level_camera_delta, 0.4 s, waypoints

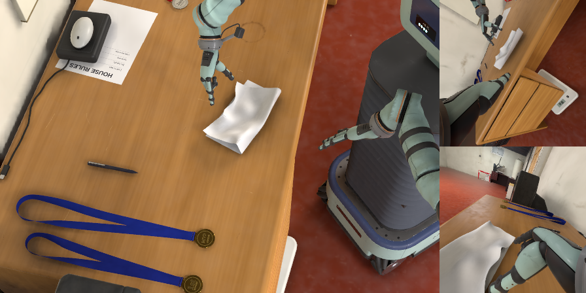R -83 1426 985, 37 90 -25, -55 0 -83, 57, tips 13 -8 104, 13 87 104, 5 37 63. L 256 1427 775, 2 96 -29, 97 -8 -22, 25, tips 47 -87 63, 22 -121 81, 4 -129 86. Camera 2253, -5 87 49, 100 6 0

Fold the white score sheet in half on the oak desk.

R484533500483500474498t500501501i500498501m500501499 L429495553497517498499t500500500i500499499m500500499
